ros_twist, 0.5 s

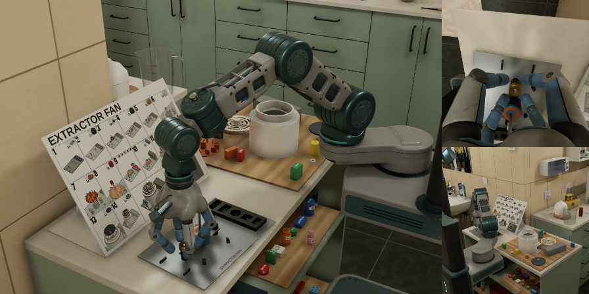R 390 523 47, 0 -1 -100, 76 -65 0, 39, tips 0 -29 157, 29 0 156, 0 29 156, -29 0 157. Base. Camera -175 1287 797, 46 -75 -47, -86 -51 -1

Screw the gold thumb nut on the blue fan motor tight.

twist: {linear: {x: -0.002, y: -0.003, z: 0.000}, angular: {x: 0.00, y: 0.00, z: 0.00}}
gripper: {position: 0.024}
thumb: {thumb_x: 0.000, thumb_y: 0.014, thumb_z: 0.001}
index: {index_x: -0.010, index_y: 0.000, index_z: 0.002}
middle: {middle_x: 0.000, middle_y: -0.011, middle_z: 0.002}
ring: {ring_x: 0.011, ring_y: 0.000, ring_z: 0.002}
cmd_vel: {linear: {x: 0.000, y: 0.000}, angular: {z: 0.000}}
